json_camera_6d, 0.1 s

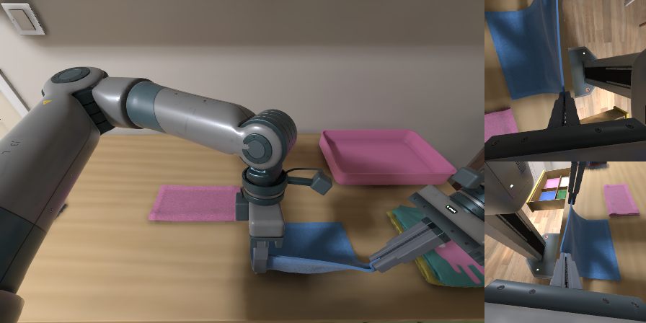R 268 196 414, -64 68 36, 0 -47 88, 3. L 34 198 415, 0 89 46, 0 46 -89, 3. Base. Head 0 42. Camera 1313, 0 -74 -67
{"right": {"position": [0.268, 0.196, 0.414], "rotation": [-0.771, -0.564, -0.297, 0.003, -0.469, 0.883], "gripper": 0.003}, "left": {"position": [0.034, 0.198, 0.415], "rotation": [1.000, 0.001, 0.000, -0.001, 0.463, -0.886], "gripper": 0.003}, "base": [0.000, 0.000, 0.000], "head": [0.001, 0.733]}

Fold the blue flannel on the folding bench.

{"right": {"position": [0.267, 0.201, 0.414], "rotation": [-0.769, -0.570, -0.289, 0.005, -0.458, 0.889], "gripper": 0.001}, "left": {"position": [0.033, 0.204, 0.414], "rotation": [1.000, -0.002, -0.001, -0.001, 0.451, -0.892], "gripper": 0.000}, "base": [0.000, 0.000, 0.000], "head": [0.001, 0.733]}
